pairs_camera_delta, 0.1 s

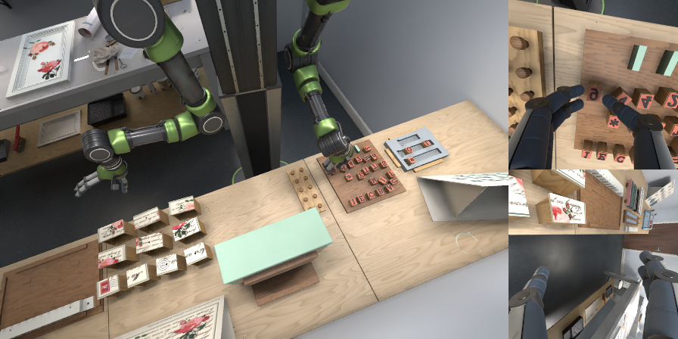R -554 76 829, -61 64 47, -64 -5 -77, 126, tips 0 -75 146, 12 74 147, -12 74 147. L 342 -8 968, 6 47 88, 92 -37 13, 26, tips 0 22 145, 12 -21 147, -12 -21 146. Base. Camera 1799, -10 -45 -89

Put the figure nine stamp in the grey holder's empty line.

R: position x=+0 y=+0 z=+0 index index_x=+0 index_y=+0 index_z=+0 middle middle_x=+0 middle_y=+0 middle_z=+0 | L: position x=+1 y=+6 z=+12 rotation rx=+0.3 ry=-0.2 rz=+0.1 thumb thumb_x=+0 thumb_y=+0 thumb_z=+0 index index_x=+0 index_y=+0 index_z=+0 middle middle_x=+0 middle_y=+1 middle_z=+0
